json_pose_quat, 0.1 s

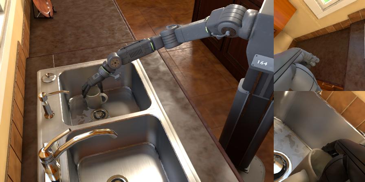R 320 -734 76, 21 -7 -98, 79 -58 21, 76, tips 12 -4 105, 18 87 104, 3 81 107, -11 79 103, -23 81 89. L 538 -12 587, 0 0 -100, -100 0 0, 81, tips 13 10 103, 18 -89 104, 3 -90 105, -11 -90 102, -24 -88 86. Camera 1004 -115 943, -64 -35 -68, -48 88 0
{"right": {"position": [0.320, -0.734, 0.076], "rotation": [0.080, 0.885, 0.452, 0.077], "gripper": 0.076, "thumb": [0.012, -0.004, 0.105], "index": [0.018, 0.087, 0.104], "middle": [0.003, 0.081, 0.107], "ring": [-0.011, 0.079, 0.103], "little": [-0.023, 0.081, 0.089]}, "left": {"position": [0.538, -0.012, 0.587], "rotation": [0.000, 0.707, -0.707, -0.002], "gripper": 0.081, "thumb": [0.013, 0.010, 0.103], "index": [0.018, -0.089, 0.104], "middle": [0.003, -0.090, 0.105], "ring": [-0.011, -0.090, 0.102], "little": [-0.024, -0.088, 0.086]}}

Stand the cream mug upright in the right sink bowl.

{"right": {"rotation": [0.079, 0.885, 0.452, 0.077], "gripper": 0.063, "thumb": [0.012, -0.002, 0.105], "index": [0.018, 0.086, 0.104], "middle": [0.003, 0.080, 0.107], "ring": [-0.011, 0.078, 0.103], "little": [-0.023, 0.082, 0.089]}, "left": {"rotation": [0.000, 0.707, -0.707, -0.001]}}
